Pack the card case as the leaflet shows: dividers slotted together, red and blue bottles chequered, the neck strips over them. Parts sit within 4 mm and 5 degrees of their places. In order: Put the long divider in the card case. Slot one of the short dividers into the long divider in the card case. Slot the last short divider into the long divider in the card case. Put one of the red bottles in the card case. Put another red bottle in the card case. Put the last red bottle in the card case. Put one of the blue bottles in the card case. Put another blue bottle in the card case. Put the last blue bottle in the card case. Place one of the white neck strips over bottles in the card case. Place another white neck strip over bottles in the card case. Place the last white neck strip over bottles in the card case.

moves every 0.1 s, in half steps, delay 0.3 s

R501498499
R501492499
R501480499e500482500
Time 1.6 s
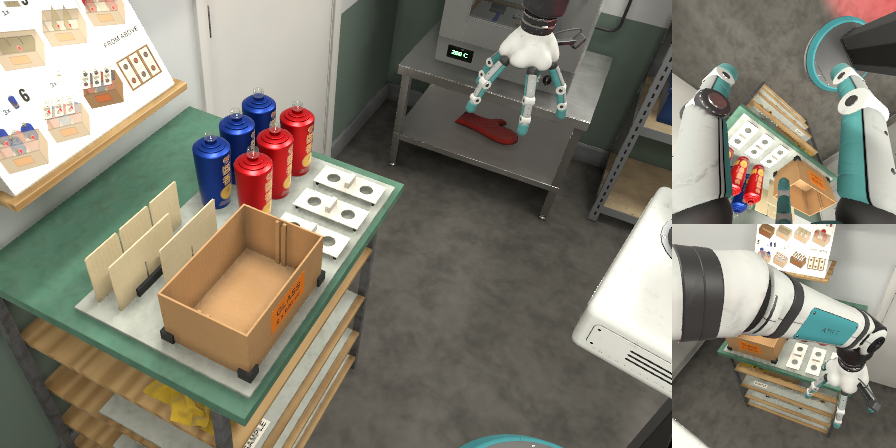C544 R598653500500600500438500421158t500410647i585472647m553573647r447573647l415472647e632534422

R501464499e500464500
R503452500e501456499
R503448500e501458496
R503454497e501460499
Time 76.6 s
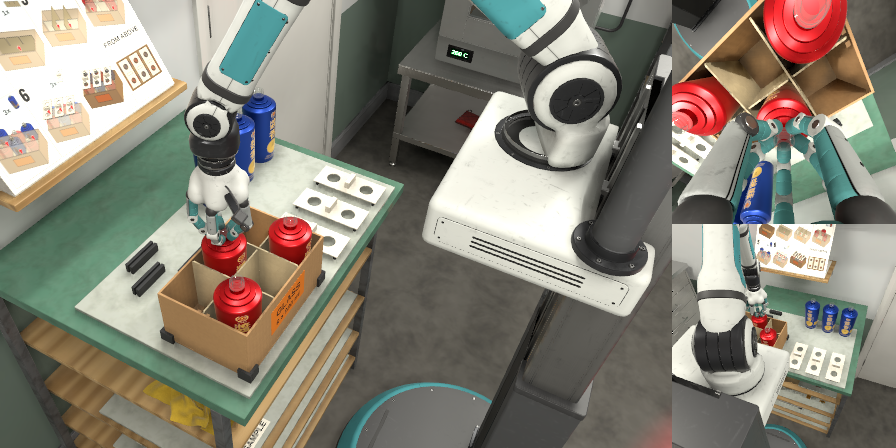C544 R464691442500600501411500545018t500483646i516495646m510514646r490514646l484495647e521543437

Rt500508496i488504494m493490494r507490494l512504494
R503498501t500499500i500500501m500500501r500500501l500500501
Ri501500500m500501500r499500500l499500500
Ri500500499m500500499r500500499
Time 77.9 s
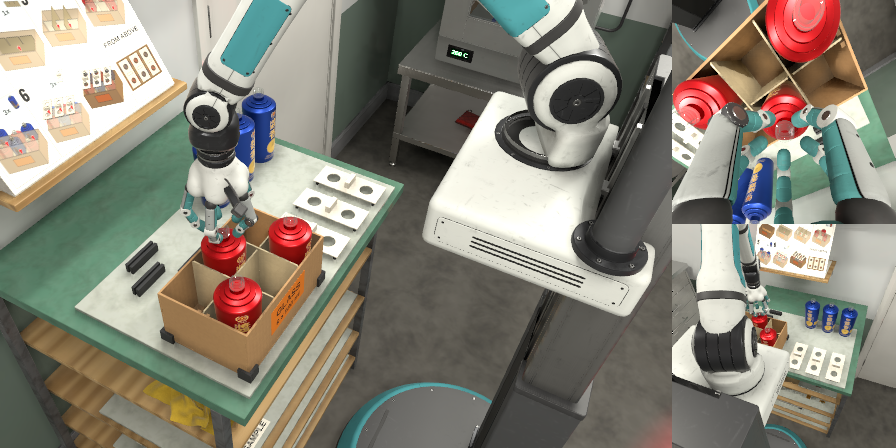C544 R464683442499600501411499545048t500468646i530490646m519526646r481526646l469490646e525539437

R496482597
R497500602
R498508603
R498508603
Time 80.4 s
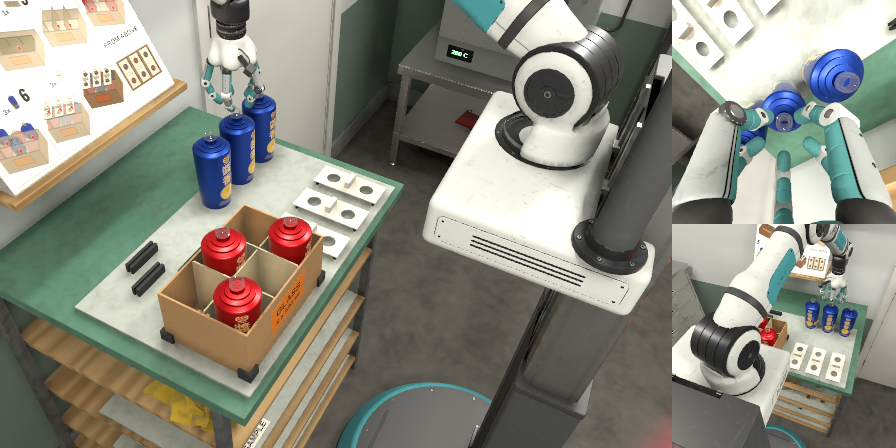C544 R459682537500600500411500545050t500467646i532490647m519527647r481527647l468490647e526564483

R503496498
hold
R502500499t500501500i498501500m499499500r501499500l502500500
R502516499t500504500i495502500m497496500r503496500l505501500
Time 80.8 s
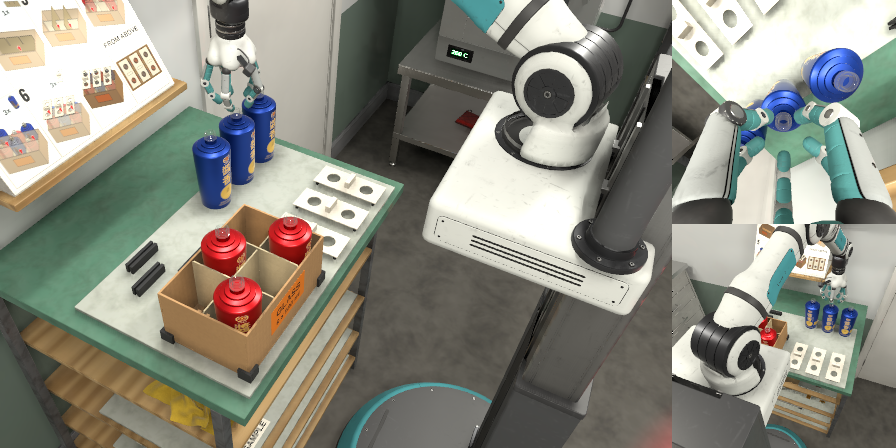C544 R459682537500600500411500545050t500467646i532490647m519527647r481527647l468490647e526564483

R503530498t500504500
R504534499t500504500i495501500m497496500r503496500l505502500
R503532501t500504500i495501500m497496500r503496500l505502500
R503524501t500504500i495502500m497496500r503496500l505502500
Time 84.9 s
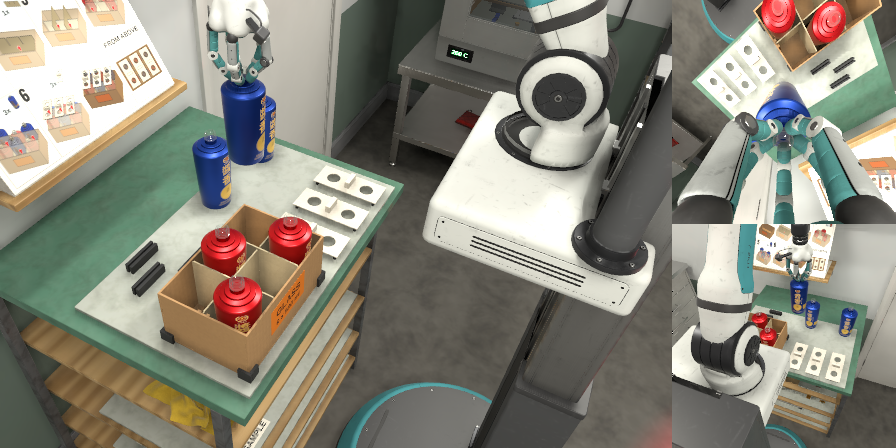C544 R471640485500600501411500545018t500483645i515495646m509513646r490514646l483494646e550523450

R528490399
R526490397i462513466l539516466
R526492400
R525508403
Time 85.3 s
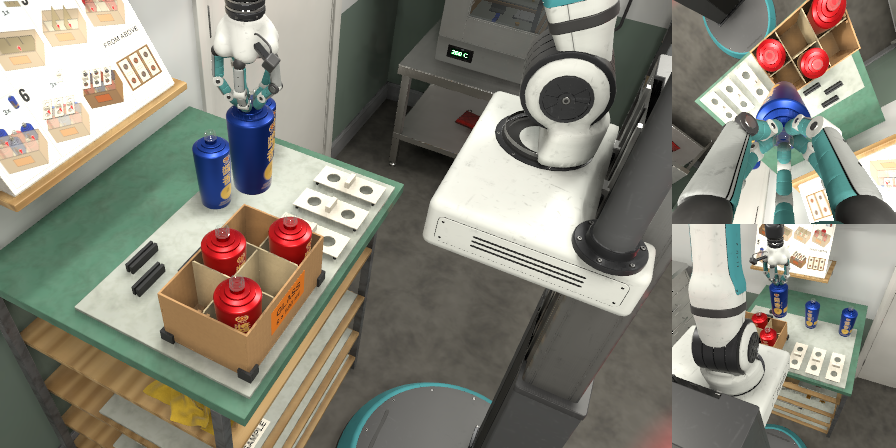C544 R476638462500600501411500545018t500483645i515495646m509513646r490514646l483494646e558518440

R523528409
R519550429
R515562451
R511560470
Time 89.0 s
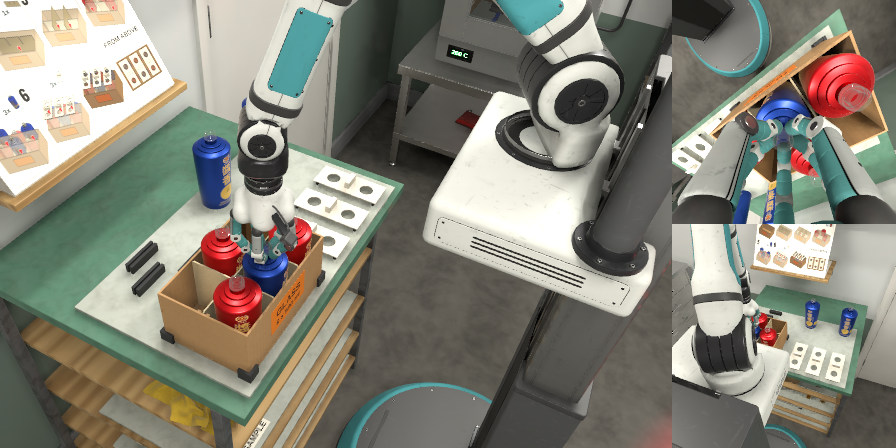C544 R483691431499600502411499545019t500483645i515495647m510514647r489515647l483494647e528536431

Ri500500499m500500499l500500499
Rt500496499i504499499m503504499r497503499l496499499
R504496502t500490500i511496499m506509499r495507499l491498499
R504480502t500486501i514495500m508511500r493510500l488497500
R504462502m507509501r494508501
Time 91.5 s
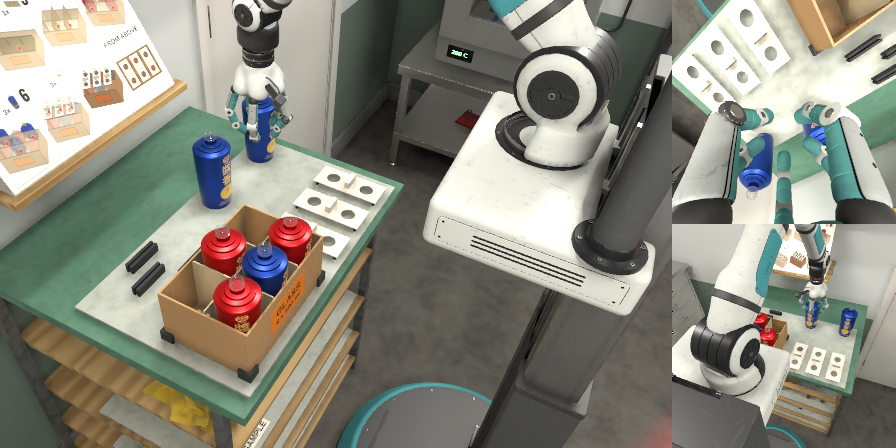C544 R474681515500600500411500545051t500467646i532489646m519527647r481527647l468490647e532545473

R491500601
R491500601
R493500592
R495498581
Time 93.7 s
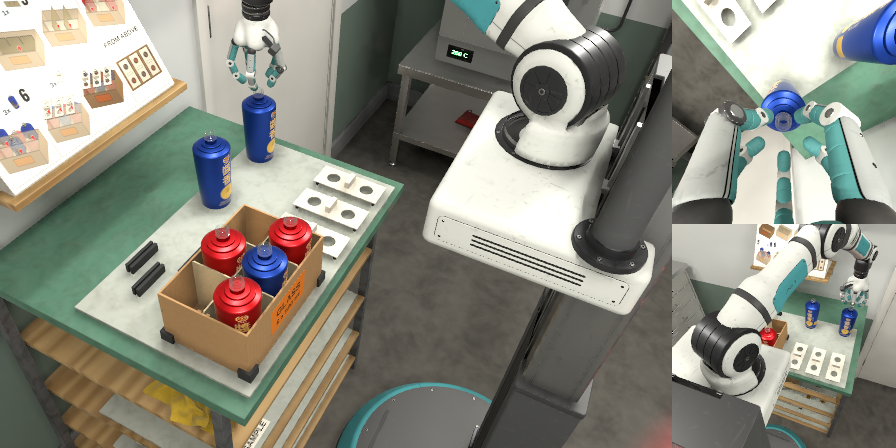C544 R469683559500600500411500545050t500467646i531490646m519527647r481526647l469490647e531572493

R503530498t500505500i496501500m497496500r503496500l505502500
R502520499t500505500i495501500m497496500r503496500l505502500
R502512499t500505500i495501500m497496500r503495500l505502500
Rt500505500i495501500m497496500r503495500l505502500
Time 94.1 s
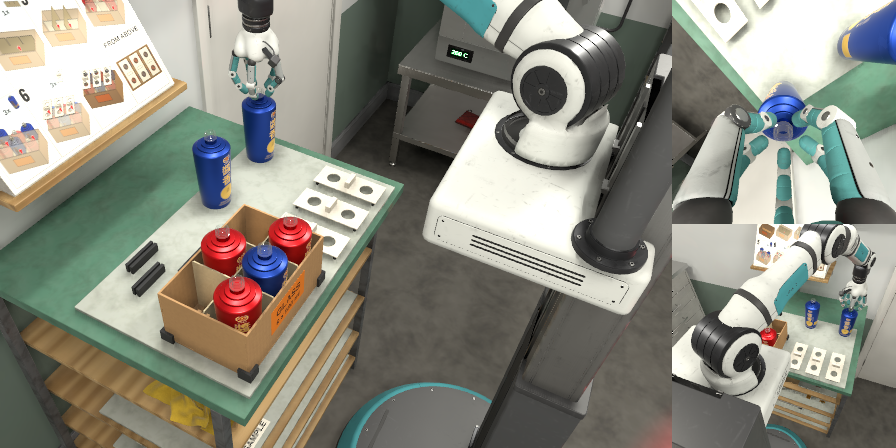C544 R469690559500600500411500545037t500474647i526492646m516522647r484521647l474492647e530576495

Rt500505500i495502500m497496500r503495500l505502500
Rt500505500i495502500m497495500r504495500l505502500
Rt500500499i495502500m497495500r504495500l506502500
Rt500499499i495502500m497495499r501499499l501500499
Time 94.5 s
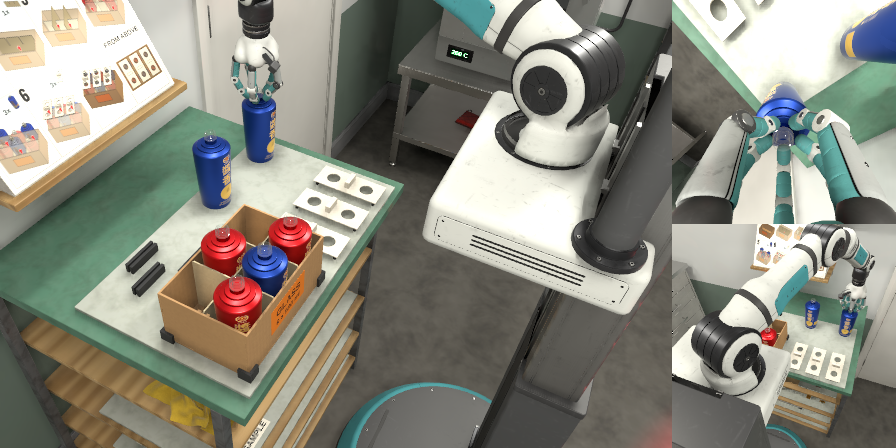C544 R469692559500600500411500545025t500480647i521493647m512517647r488516647l480494647e530578495

Rt500502499i499500499m498498499r502497498l503501498
Rt500514494i484505490m489486490r512484489l518506489
Rt500523487i473509480m483477479r519475479l530510479
Rt500523486i471509479m482475478r520473477l531510478
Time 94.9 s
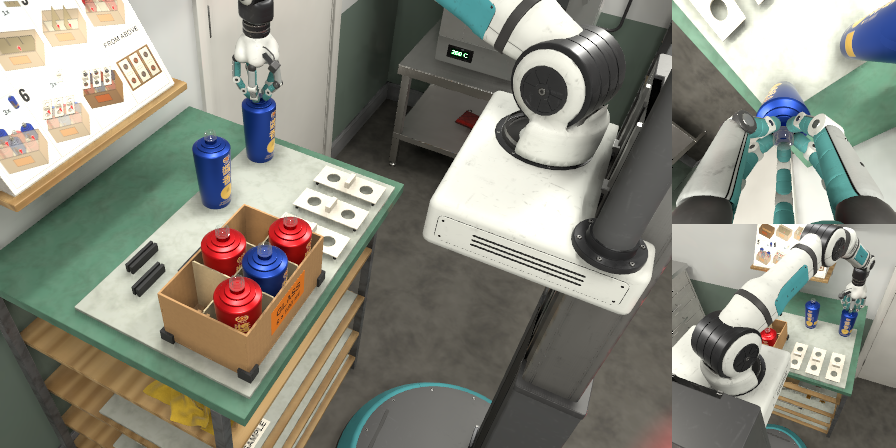C544 R469692559500600500411500545022t500479647i518494647m511514648r489515648l481494647e530578495

Rr519474477
Ri472509480
Rr518474478
Rl530508479
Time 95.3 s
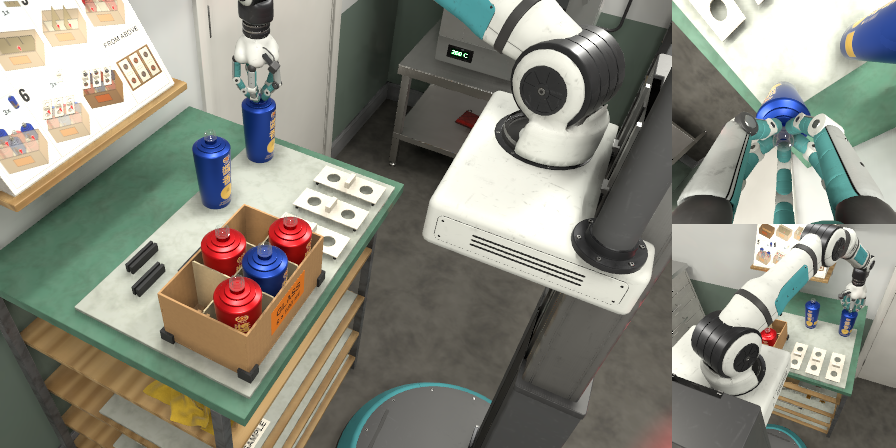C544 R469692559500600500411500545018t500482646i516495646m510513646r490514647l483495646e530578495

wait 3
R503494498
hold
hold
R502478496m482476479
R503460493
R502442482t500525484i469510476m480474474r520471473l534509474
R503430466t500527481i466511472m478471470r521468469l537510470
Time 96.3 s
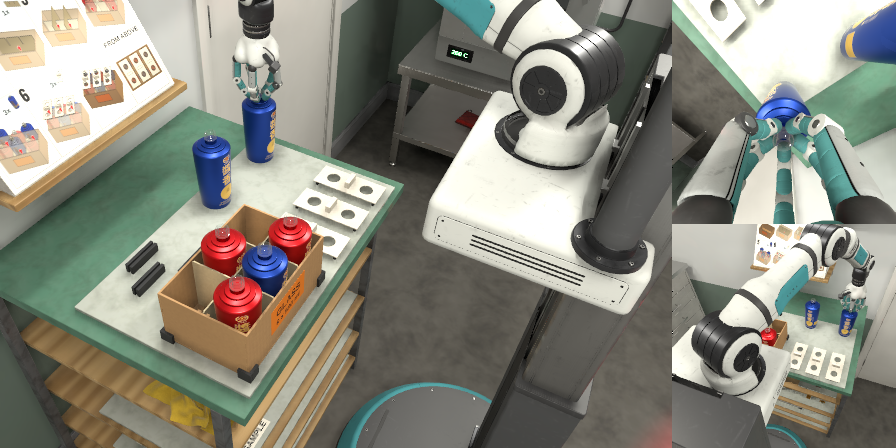C544 R469692559500600500411500545018t500482646i516495646m510513646r490514647l483495646e530576494

R503424444t500530479i463512468m476469466r523466465l539511466
R504428425
R505438409m477469467
R505448402t500529479l540511466
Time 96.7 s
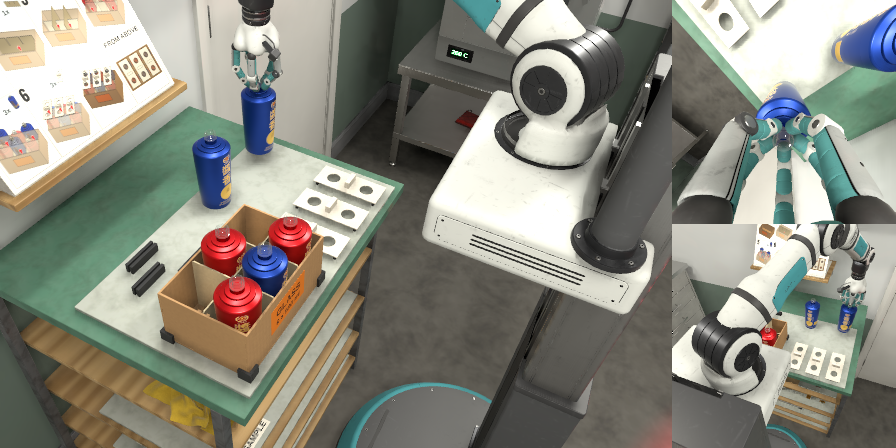C544 R470679554500600501411499545017t500482646i516495646m509513646r490513647l483495646e532562489

R506458399
R505464397
R506468396
R506468396
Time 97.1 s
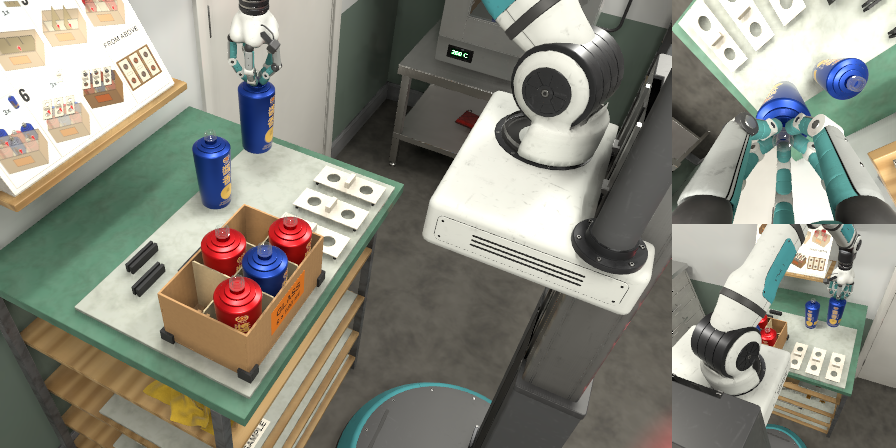C544 R470667534500600501411499545017t500482646i516495645m509513646r490513647l483495646e536545477

R506466396
R508466398
R508470398
R506474396
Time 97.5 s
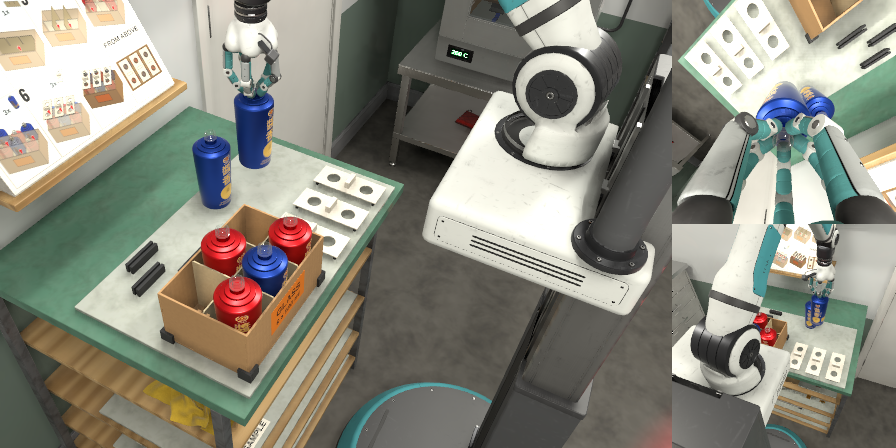C544 R471661510500600501411499545017t500482646i516495645m509513646r490513647l483495646e540534464

R505478395
R506484396
R506490403
R506496413
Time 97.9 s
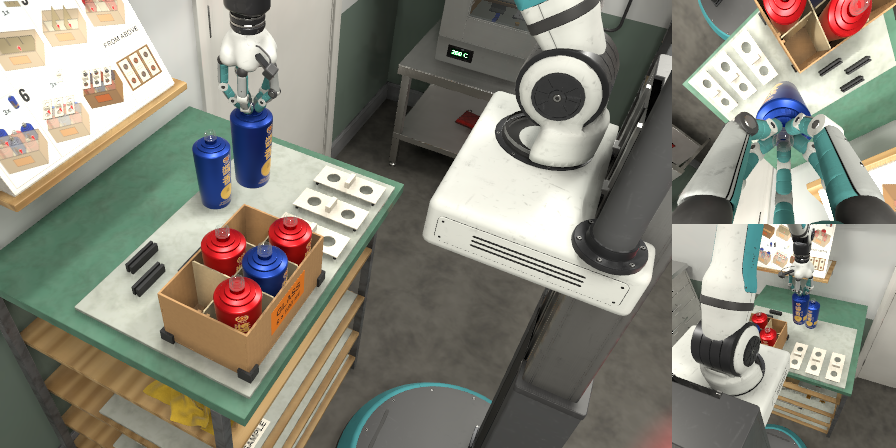C544 R473655487500600501411499545017t500482646i516495645m509513646r490513647l483495646e544526452

R506500431497500499500
R507502449
R504498473
hold
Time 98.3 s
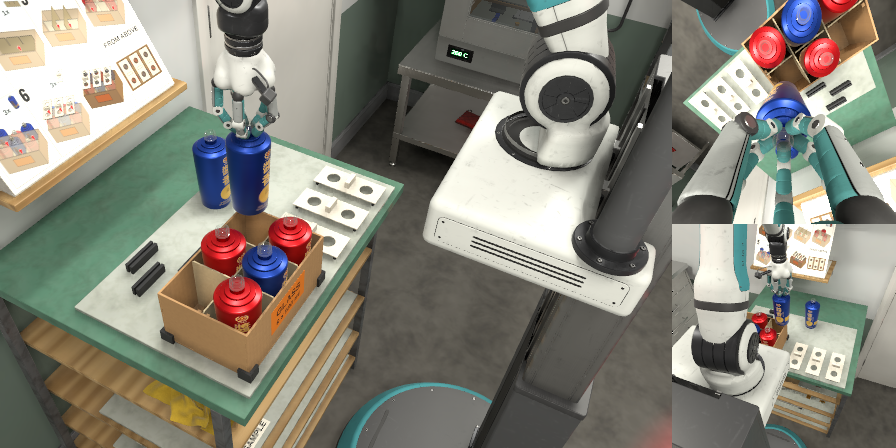C544 R474655466500600501411500545017t500482646i516495645m509513646r490513647l483495646e547523444

hold
hold
hold
hold
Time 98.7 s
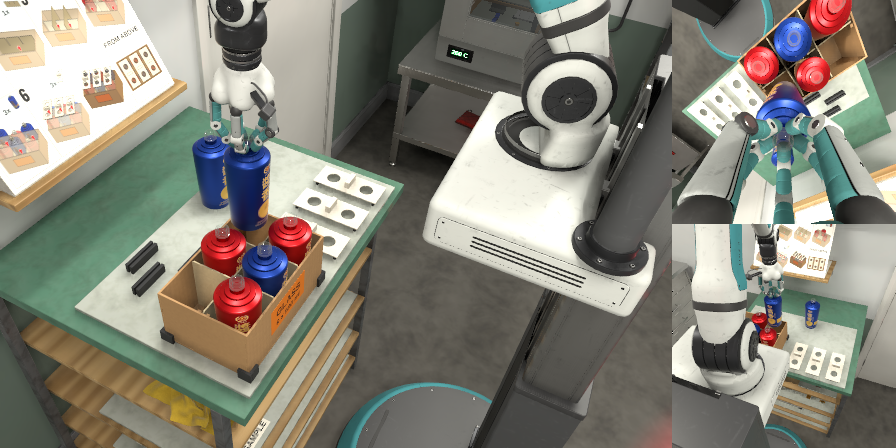C544 R474655461500600500411500545017t500482646i516495645m509513646r490513647l483495646e547523443

R504498502
hold
hold
hold
R503510501502500499500
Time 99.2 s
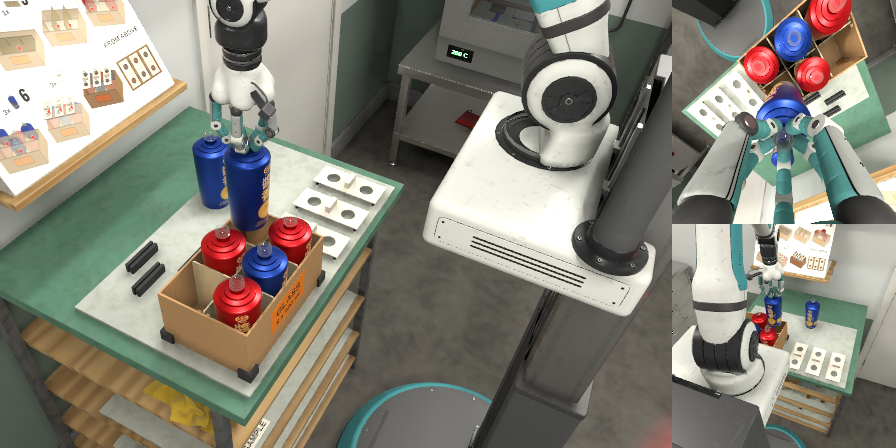C544 R474656461500600500411500545017t500482646i516495645m509513646r490513647l483495646e546523443

R504524499504500499500
R503532501
R503534501
R504546502
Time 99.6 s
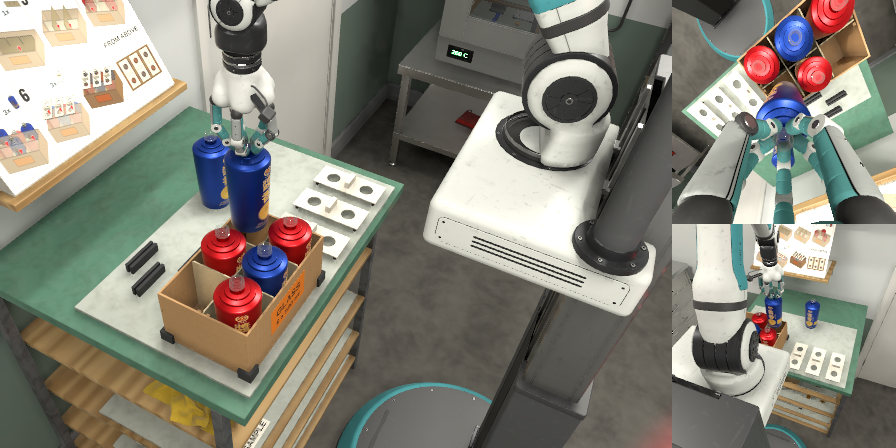C544 R474659461501600501411500545017t500482646i516495645m509513646r490513647l483495646e544524443

R504562502
R504574502
R503578501i464511469r523465465l540510466
R504570499
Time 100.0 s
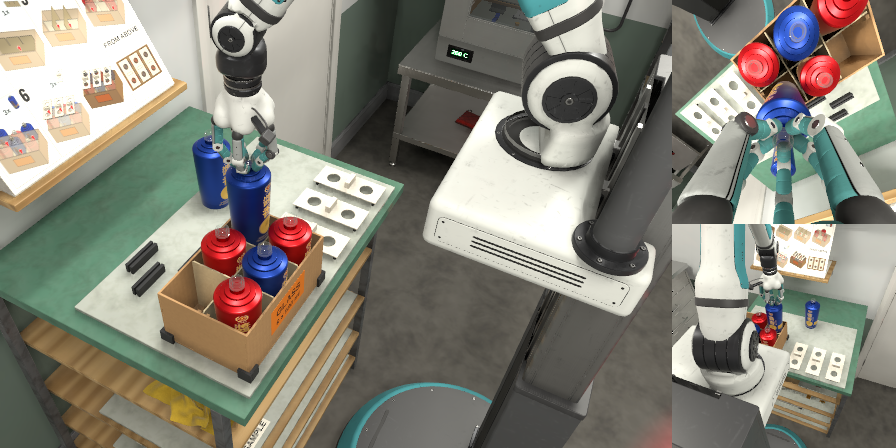C544 R474670461501600502411500545017t500482646i516495645m509513646r490513647l483495646e537529445

R504556499
R504540502
R504526502
R503510501
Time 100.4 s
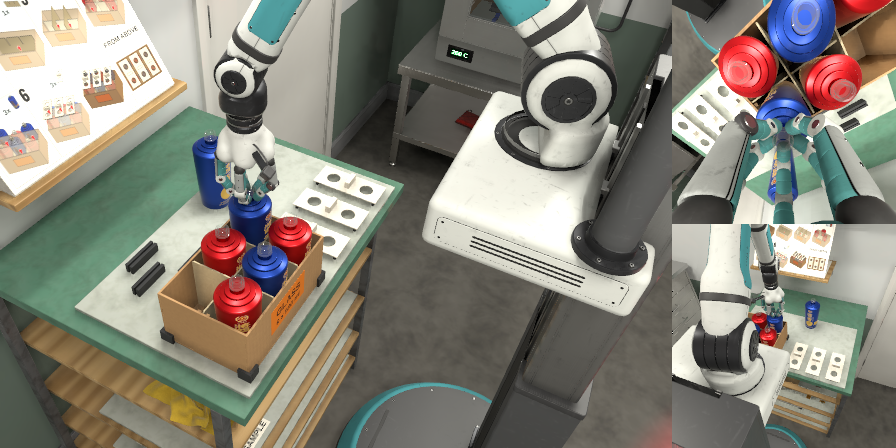C544 R474687461501600502411500545017t500482646i516495645m509513646r490513647l483495646e527538447

hold
hold
hold
R504498502t499523485i471509478m481475477r518472475l532509476
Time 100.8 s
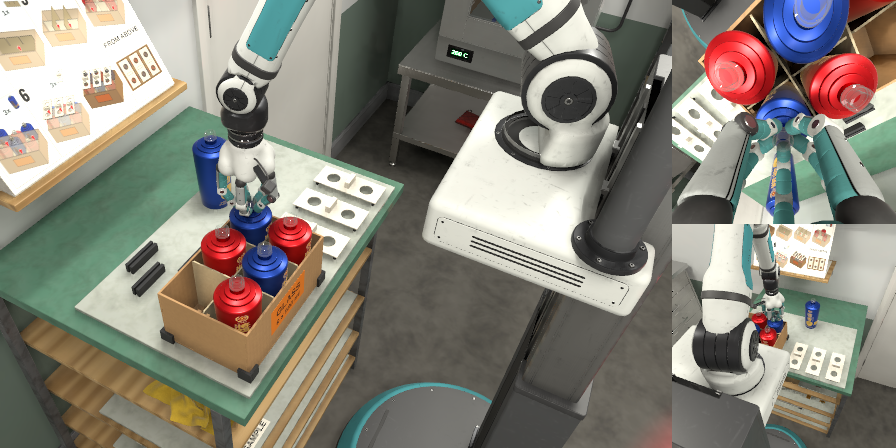C544 R474691461501600502411500545017t500482646i516495645m509513646r490513647l483495646e525541448

R504500502t500508496i489503494m493491494r507489494l512503494
Rt500499500i500500501m500500501r500500501l500500501
Ri501500500m500501500r500501500l499500500
Rt500500499m500500499r500500499l500500499
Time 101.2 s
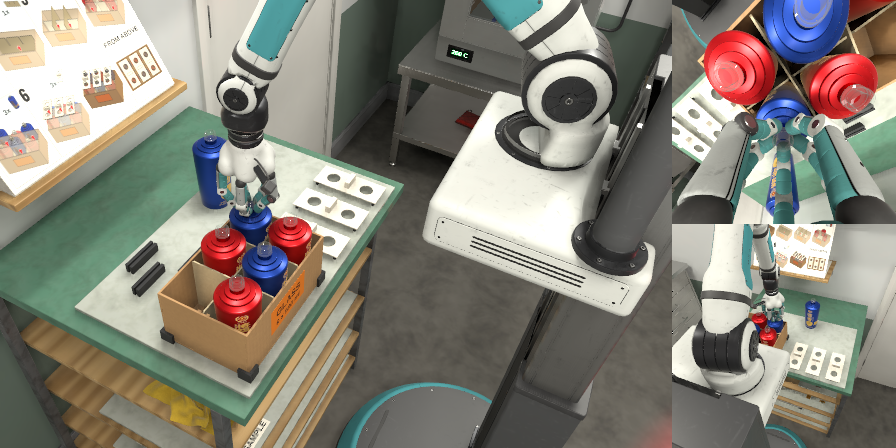C544 R474691461500600502411499545018t500482646i516495646m509513646r490513647l483495647e525541448

Rt500500499i500500499m500500499r500500499l500500499
R503500501t500498499i502499499m501501499r499501499l498499499
R503496501t500493500i506498499m505506499r495506499l494497499
R503482501t500489500i511496499m508511499r492511498l490496499
R503462501t500488501i512496501m508511500r492511500l489496500
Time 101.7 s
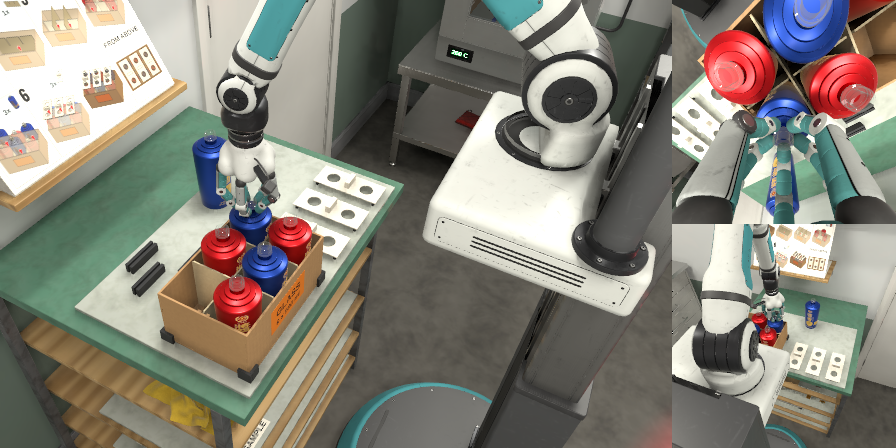C544 R474691461500600502411500545023t500480646i518494646m511515647r489515647l481494647e525541448

R502444506t500493501
R496436515m502503501r498503501
R482450544
R467472571
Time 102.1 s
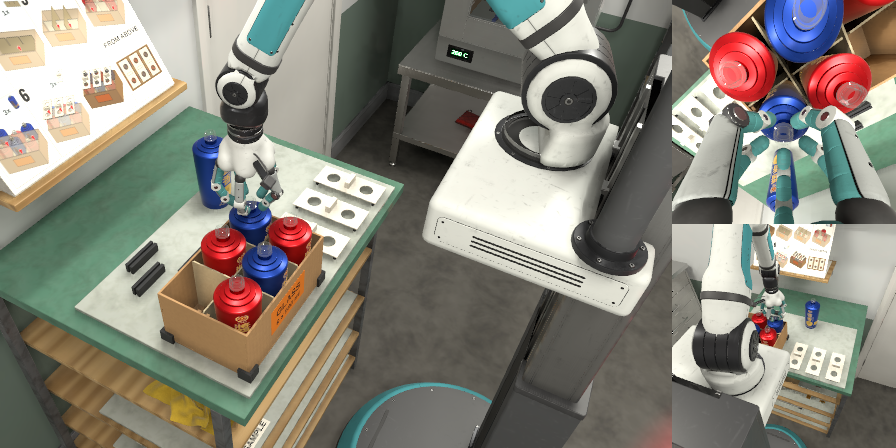C544 R474686461500600502411500545047t500468646i529491646m518525646r481525646l471490646e529537447

R461494588
R458508592
R460512590498500501500
R460510590
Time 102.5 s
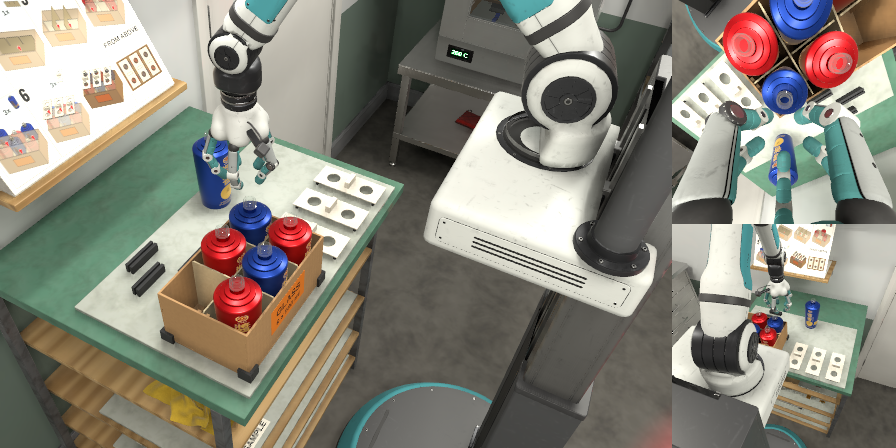C544 R468677473500600502411500545051t500466647i531490646m520527646r480527647l468490646e530537453

R460510590
R461510588
R464508583
R469504575
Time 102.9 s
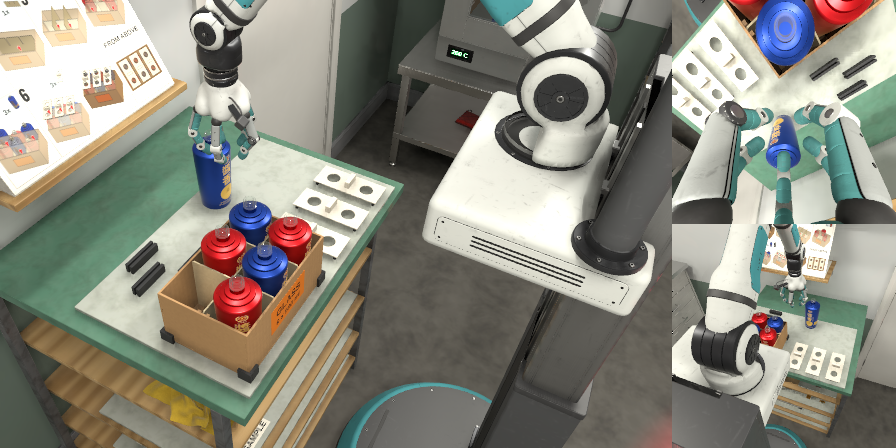C544 R458680493501600500411500545051t500466647i531490646m519527646r480527647l468490646e524548463

R475502559
R482502544498500501500
R491500523
R498498508501500502500
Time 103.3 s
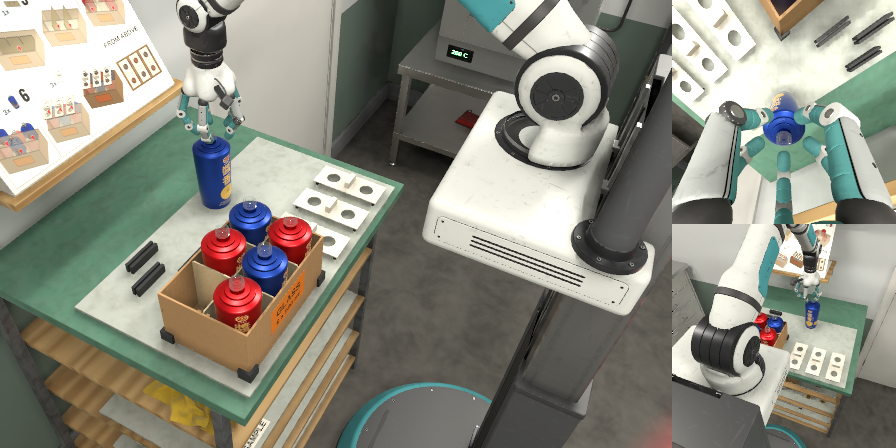C544 R450682510501600500411500545051t500466647i531490646m519527646r480527647l468490646e521558471

hold
hold
hold
hold
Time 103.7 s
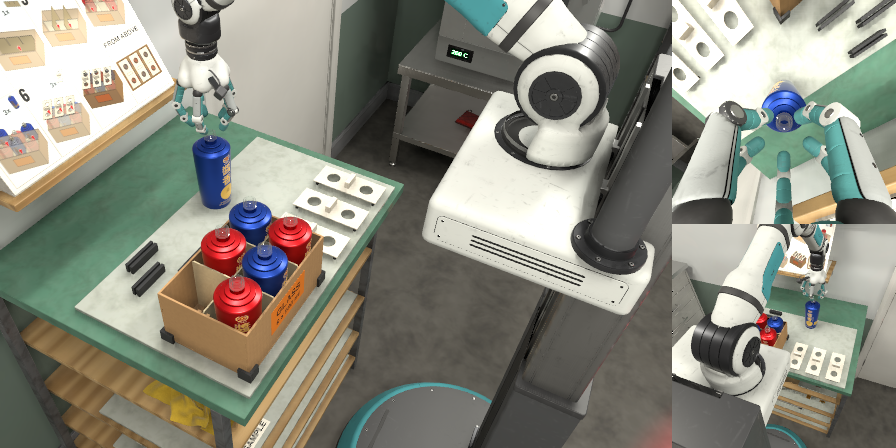C544 R448682515500600500411500545051t500466647i531490646m519527646r480527647l468490646e520561472

R502514499t500504500i497501500m498497500r503497500l503501500
R503530498t500506500i496501500m497496500r503496500l504501500
R502536499t500506500m497496500r503496500l504501500
R503532501t500506500i496501500m497496500r503495500l504501500
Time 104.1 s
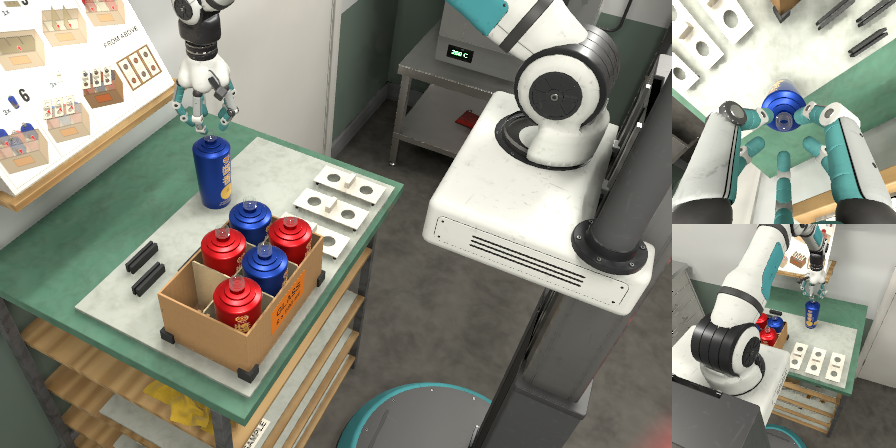C544 R448683514500600500411500545050t500467647i531490646m519526647r481526647l469490646e520562473

R504526499t500506500i496502500m497496500r503496500l504502500
R503516501t500506500i496502500m497496500r503495500l504502500
R503506501t500506500i496502500m497496500r504495500l504502500
R503500501t500506500i496501500m497496500r504495500l504501500
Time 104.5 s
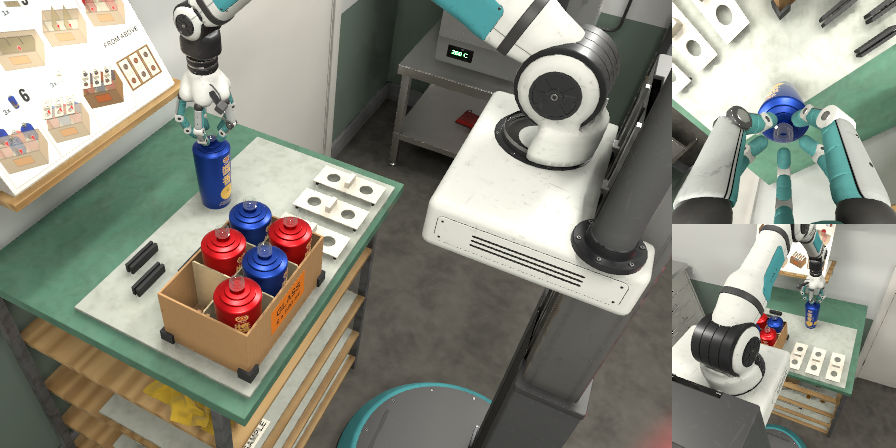C544 R448691514500600500411500545036t500475647i526491646m516521647r484521647l473491646e518566474

Rt500506500i495501500m497496500r504495500l505501500
Rt500501499i495501500m497496500r504495499l505501500
Ri495501500m497496500r501499499l505501500
Ri495502500m499499500l505502500
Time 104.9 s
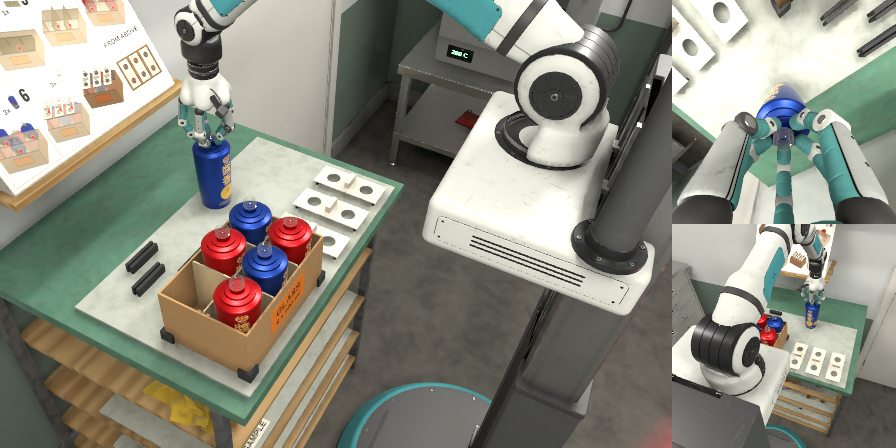C544 R448692514500600500411500545024t500481648i522493647m512517647r488516647l478493647e518567474

Ri495502500l505502500
Rt500508497i492503496m494491495r507491495l508503496
Rt500519489i477508483m484478482r516477483l524508483
Rt500527481i465511469m477468468r523468469l536511469
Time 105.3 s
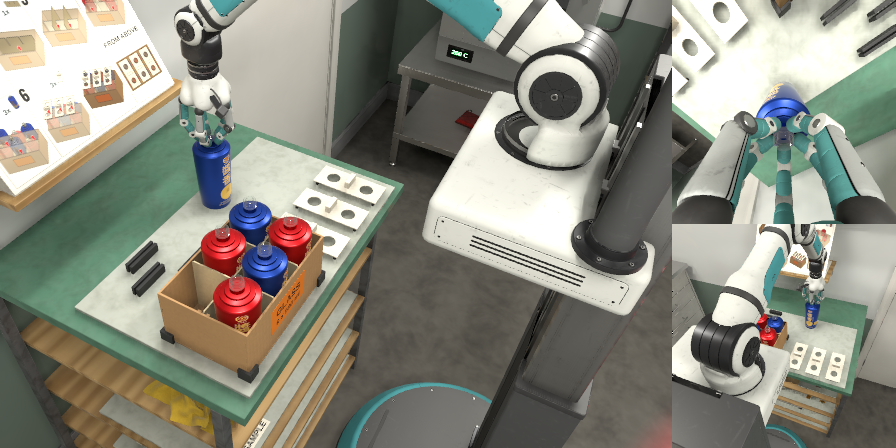C544 R448692514500600500411500545023t500481647i517494648m511515648r489516647l482494648e518567474

Rt500529479i463512466m476466465r524467466l537512466
Rm476467466
Ri463511468l536512468
hold
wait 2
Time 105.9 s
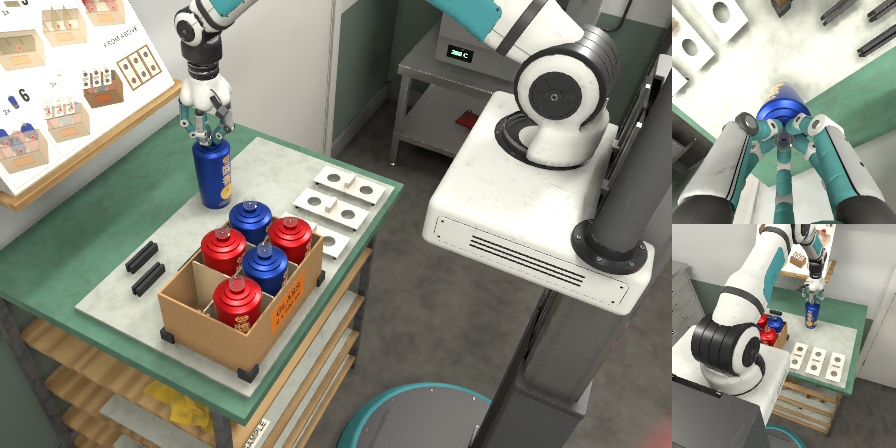C544 R448692514500600500411500545018t500483646i516495646m510514646r490514646l484495646e518567474

hold
R502494499
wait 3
R503478498
R504460495
R504440492
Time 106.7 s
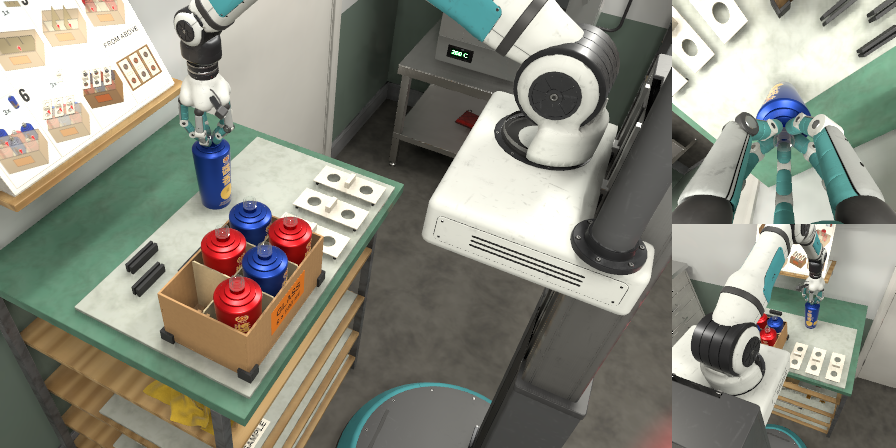C544 R447692514500600500411500545018t500483646i516495646m510514646r490514646l484495646e518567474

R505424489
R503408483
R504400473
R504400461
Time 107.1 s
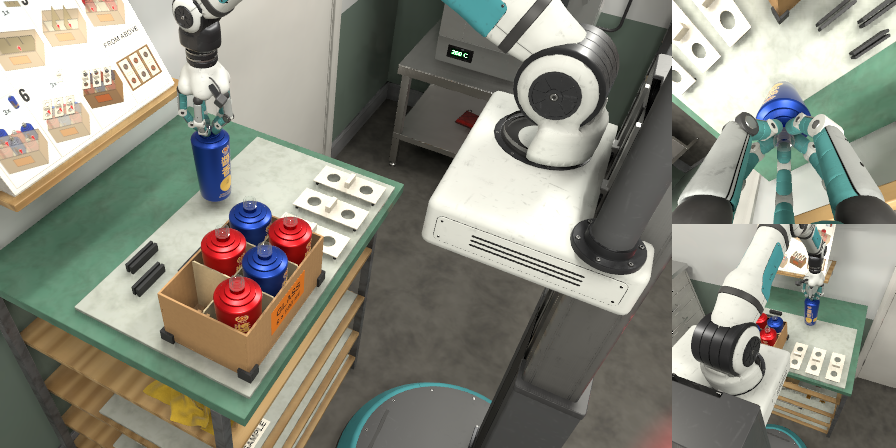C544 R448681512500600500411500545018t500483646i516495646m510514646r490514646l484495646e521559471

R507406449
R506416435
R507426425
R509440414t500527481i463512467r524468468
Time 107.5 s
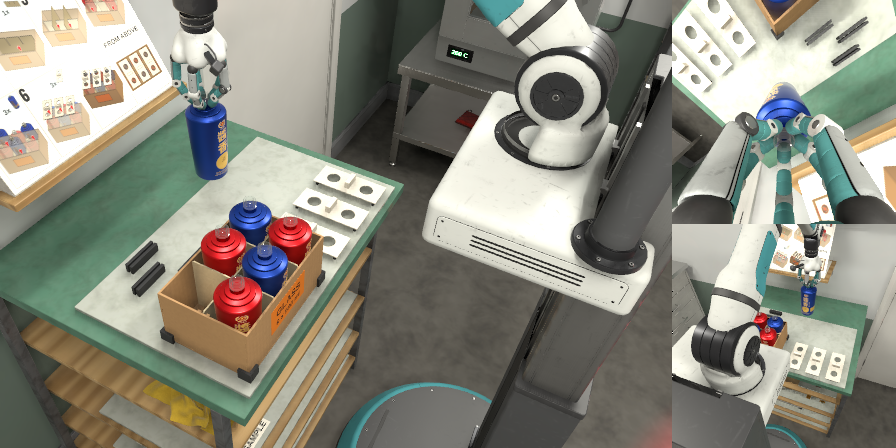C544 R448660504500600500411499545018t500483646i516495646m510514646r490514646l484495646e527545464

R509450407
R508462402
R509468399
R510472398
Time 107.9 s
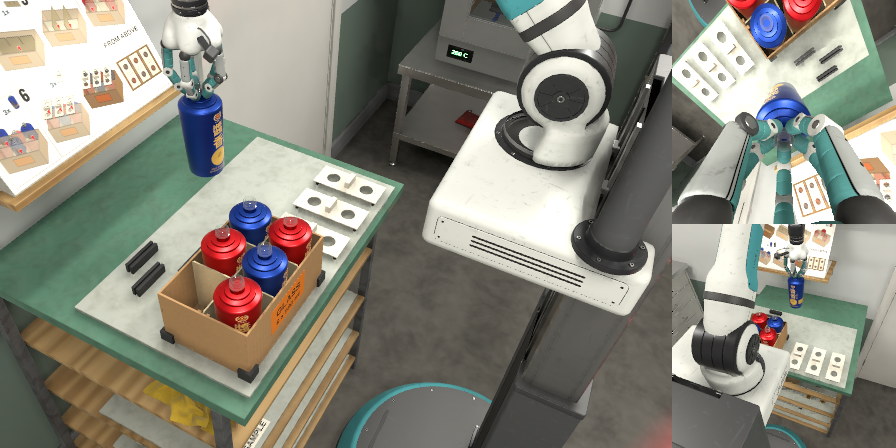C544 R450647485500600501411500545018t500483646i516495646m510514646r490514646l484495646e534534453

R509470399
R509470399
R510472398
R510478398
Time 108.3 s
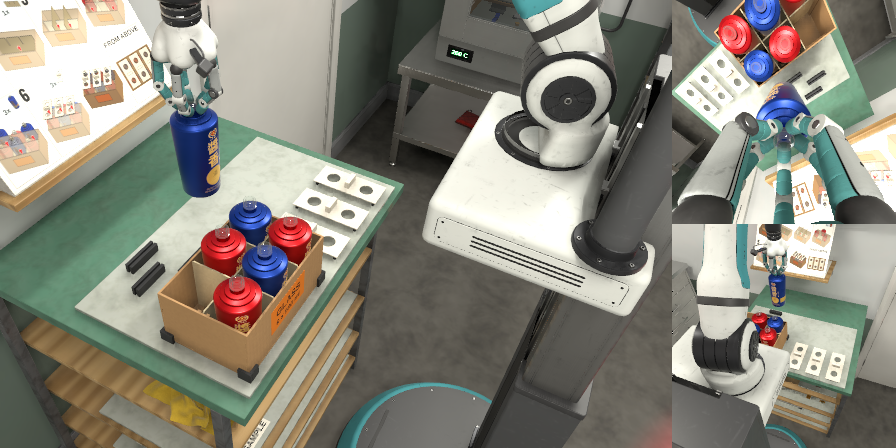C544 R451641462500600501411500545018t500483646i516495646m510514646r490514646l484495646e539528443

R509484399
R508506402
R509532411
R508554434
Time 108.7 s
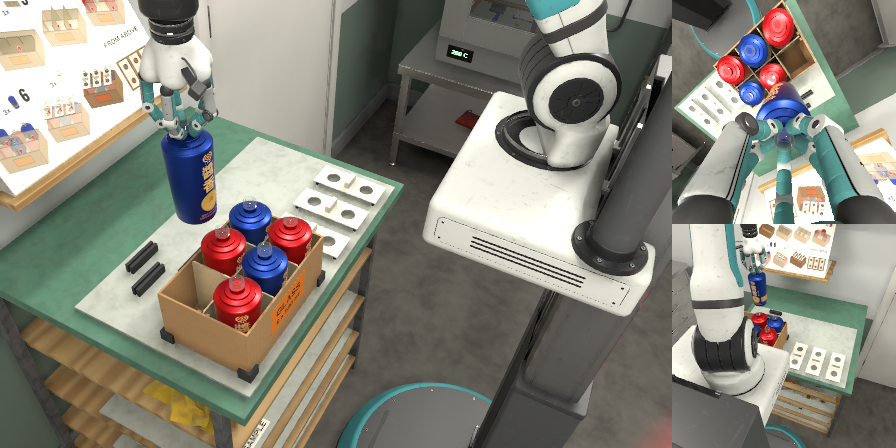C544 R453637439500600501411500545018t500483646i516495646m510514646r490514646l484495646e542525435

R507564457
R506560477
R505544489
R504520495
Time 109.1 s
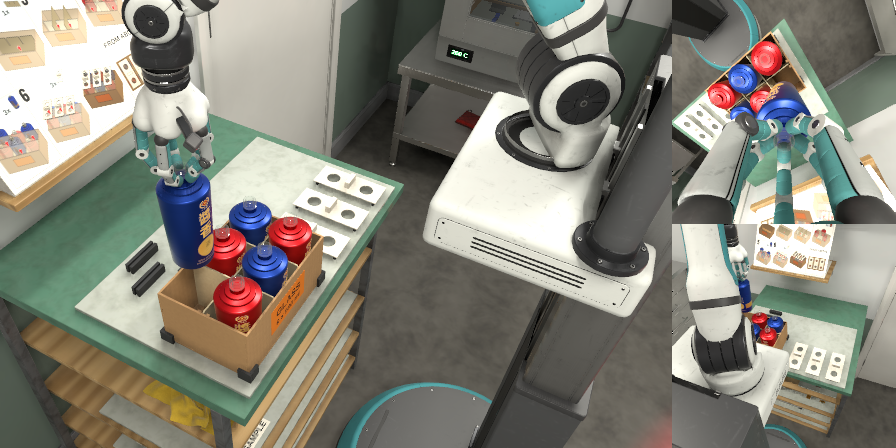C544 R454649424500600501411500545018t500483646i516495646m510514646r490514646l484495646e538528429

R504502499i463512466l536512467
hold
hold
hold
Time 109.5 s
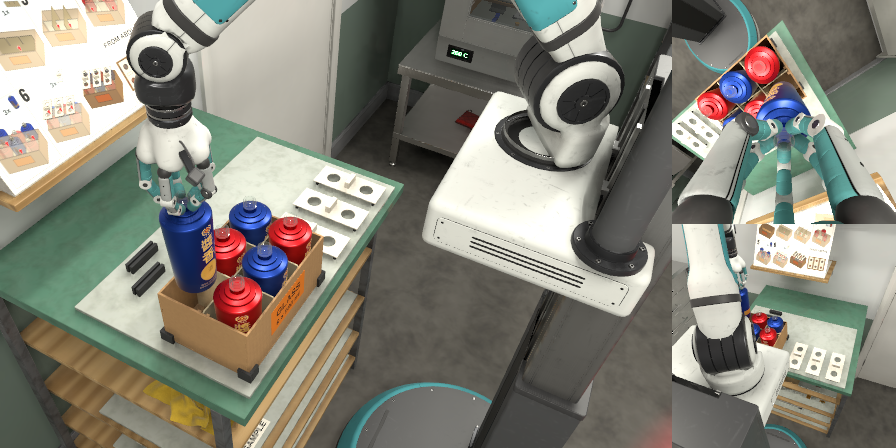C544 R454655422500600500411500545018t500483646i516495646m510514646r490514646l484495646e535530428

hold
R503496501
R504498502
hold
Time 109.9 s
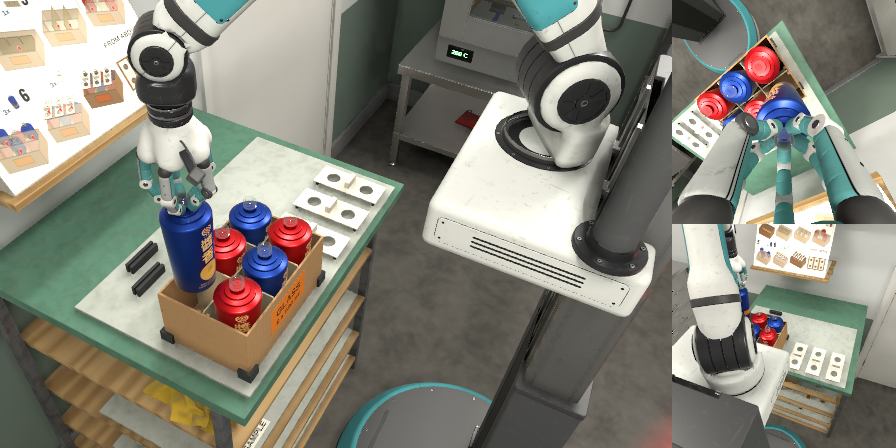C544 R454655422500600500411500545018t500483646i516495646m510514646r490514646l484495646e535530428

hold
R503494501
hold
R504502502
R504516502501500502500
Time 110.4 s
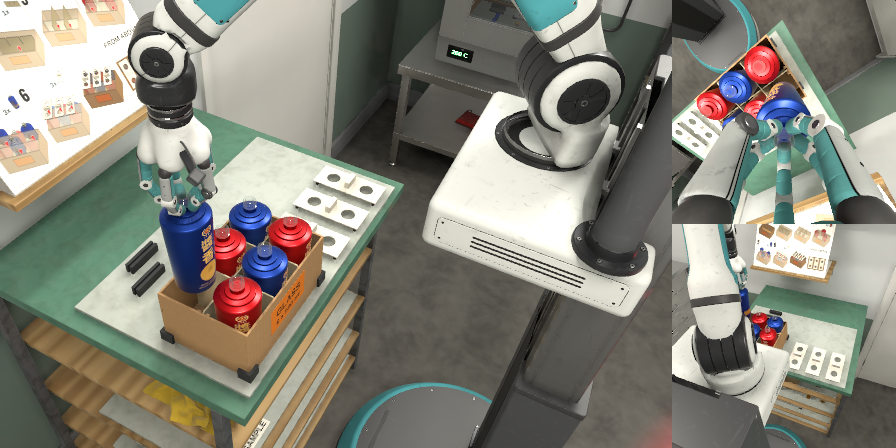C544 R454656422500600500411500545018t500483646i516495646m510514646r490514646l484495646e535530428

R504526502
R504532502499500503500
R504540502
R506554501
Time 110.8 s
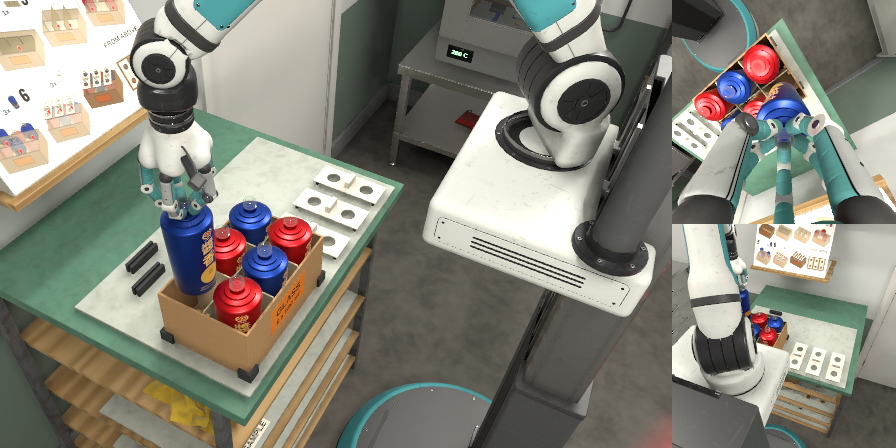C544 R454660422500600501411499545018t500483646i516495646m510514646r490514646l484495646e533532428

R504568499
R503578501
R503574501
R504562502
